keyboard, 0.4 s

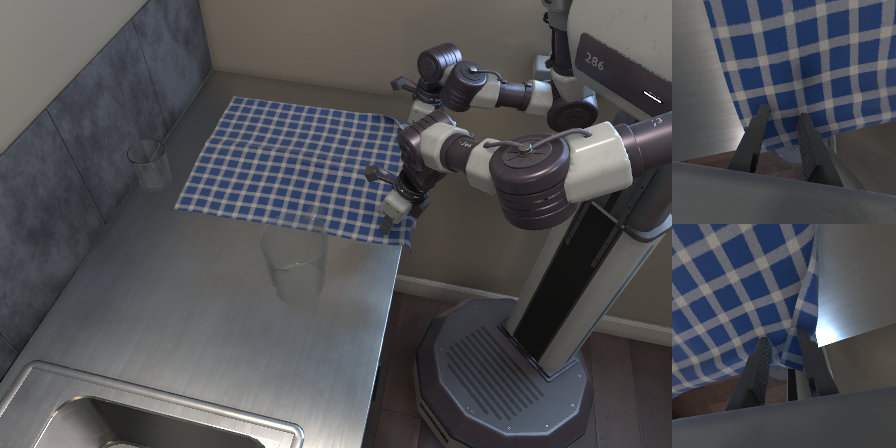R 189 866 1000, -13 99 5, 35 0 94, 35. L 113 865 729, -21 97 16, 62 0 79, 36. Camera 869, 0 76 64, 100 0 0

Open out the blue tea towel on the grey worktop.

R> a3 r18 w2 L> r11 w1
